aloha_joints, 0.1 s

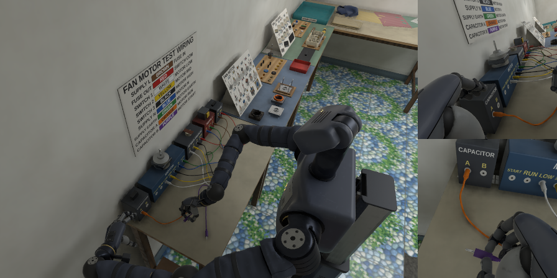R joints 67 15 -100 101 -152 73 -50, 490 73 52, 2 44 -90, 93 -34 -15, 1, tips 17 35 106, 19 56 108, 7 45 64, -10 43 56, -22 42 51. L joints 64 32 -55 29 132 -85 -74, 639 240 152, -16 -58 -80, -44 76 -47, 96, tips 15 12 123, 21 -106 124, 4 -106 125, -13 -107 122, -28 -104 102. Torso joints 730. Camera 188 613 1166, 25 -67 -70, -93 -36 1
[1.122, 0.550, -0.967, 0.508, 2.296, -1.480, -1.298, 1.00, 0.015, 0.012, 0.123, 0.021, -0.106, 0.124, 0.004, -0.106, 0.125, -0.013, -0.107, 0.122, -0.028, -0.104, 0.102, 1.171, 0.269, -1.744, 1.767, -2.655, 1.273, -0.880, 0.01, 0.017, 0.035, 0.106, 0.019, 0.056, 0.108, 0.007, 0.045, 0.064, -0.010, 0.043, 0.056, -0.022, 0.042, 0.051, 0.730]

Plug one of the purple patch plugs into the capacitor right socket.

[1.122, 0.550, -0.967, 0.508, 2.296, -1.480, -1.298, 1.00, 0.015, 0.012, 0.123, 0.021, -0.106, 0.124, 0.004, -0.106, 0.125, -0.013, -0.107, 0.122, -0.028, -0.104, 0.102, 1.157, 0.240, -1.703, 1.717, -2.616, 1.335, -0.813, 0.00, 0.018, 0.039, 0.104, 0.020, 0.052, 0.106, 0.007, 0.045, 0.064, -0.010, 0.043, 0.056, -0.021, 0.041, 0.051, 0.730]
